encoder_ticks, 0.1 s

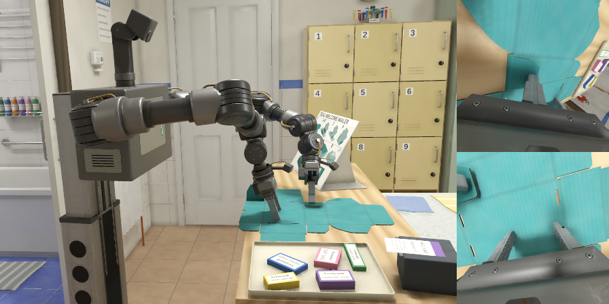R joints 99 -3 -114 94 -66 -11 4, 534 6 17, 31 2 -95, 5 -100 0, 79. L joints 89 25 -107 70 -45 27 -33, 644 118 24, 3 -57 -82, 4 -82 57, 0. Torso joints 754. Base. Camera 644 -1244 472, -20 96 -20, 98 20 -3
3175,2011,748,3119,1297,1925,2095,79,3061,2331,835,2839,1537,2350,1669,0,754,0,0,2048

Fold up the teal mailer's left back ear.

3168,2010,744,3112,1303,1924,2089,80,3060,2330,834,2834,1537,2353,1667,0,754,0,0,2048
